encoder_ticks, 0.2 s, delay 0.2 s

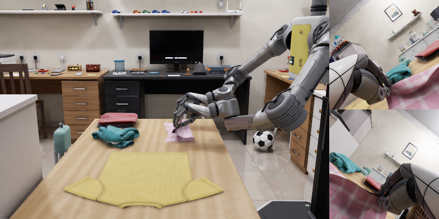R joints 38 39 -79 103 -38 -70 104, 645 -90 827, 67 4 -74, 74 5 67, 0, tips 18 45 133, 24 60 135, 7 61 135, -11 55 131. L joints 37 41 -76 102 -36 -73 105, 662 140 828, 67 4 -74, -74 -5 -67, 0, tips 18 -45 133, 25 -58 135, 6 -58 134, -12 -54 131. Torso joints 705. Base. Camera 679 1485 1222, 3 -97 -24, -100 -3 0
2485,2494,1151,3223,1612,1255,3229,0,18,45,133,24,60,135,7,61,135,-11,55,131,2473,2517,1181,3211,1633,1220,3237,0,18,-45,133,25,-58,135,6,-58,134,-12,-54,131,705,0,0,2048

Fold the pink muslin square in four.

2469,2503,1153,3265,1599,1224,3211,0,19,55,129,23,52,132,6,57,133,-11,56,131,2457,2528,1188,3277,1623,1179,3209,0,18,-53,130,24,-51,133,6,-58,134,-12,-54,131,705,0,0,2048
